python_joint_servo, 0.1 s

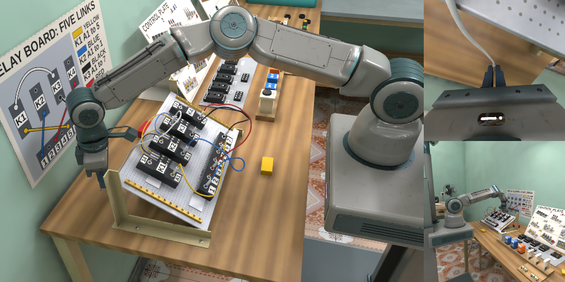R joints 3 71 48 59 -49 67 -166, 707 205 44, 2 1 -100, -44 90 0, 5. Torso joints 528. Base. Camera 280 762 708, 20 -74 -64, -97 -25 -1
arm.servo_j([0.047, 1.242, 0.829, 1.024, -0.862, 1.165, -2.897])
arm.gripper.move(0.005)
torso.move(0.528)
base.move(0.000, 0.000, 0.000)

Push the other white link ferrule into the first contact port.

arm.servo_j([0.061, 1.171, 0.867, 1.084, -0.834, 1.201, -2.831])
arm.gripper.move(0.000)
base.move(0.000, 0.000, 0.001)
